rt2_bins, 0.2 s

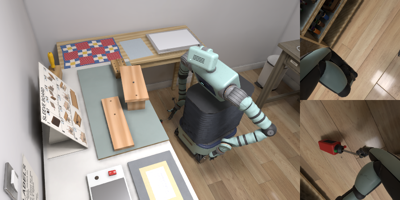R 227 -315 183, 98 0 -21, -21 0 -98, 81, tips 13 -31 88, 17 110 90, 3 110 91. L 264 319 339, -28 12 -95, -88 38 30, 0, tips 18 -37 68, 15 -39 104, 5 -37 62. Base. Camera 1230 825 1867, -40 -58 -70, -85 53 5

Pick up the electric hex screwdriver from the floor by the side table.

0 130 125 129 128 126 128 0 128 128 128 128 128 128 128 128 128 128 128 128 128 128 128 255 128 128 128 128 128 128 128 128 128 128 128 128
